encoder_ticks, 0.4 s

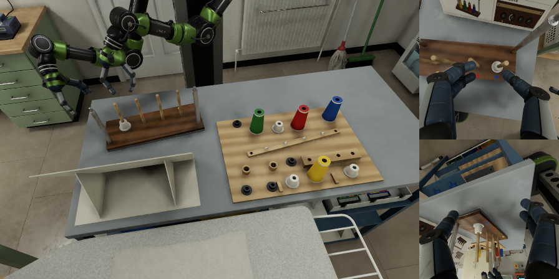R joints 70 20 103 46 -104 159, 346 -602 95, 14 39 -91, -94 33 0, 110, tips 0 -65 146, 12 62 147, -12 63 147. L joints -66 45 78 -6 -74 145, 439 -398 197, 50 1 -87, 2 -100 0, 46, tips 0 32 145, 12 -31 146, -12 -31 146. Torso joints 597. Base. Camera 1207 -209 813, -59 10 -80, 21 98 -4
2839,2281,3224,2575,864,3856,110,0,-65,146,12,62,147,-12,63,147,1298,2556,2935,1979,1203,3701,46,0,32,145,12,-31,146,-12,-31,146,597,0,0,2048

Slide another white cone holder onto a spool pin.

2839,2281,3223,2575,864,3855,110,0,-65,146,12,63,147,-12,63,147,1351,2437,3182,2005,1064,3705,46,0,32,145,12,-31,146,-12,-31,146,597,0,0,2048
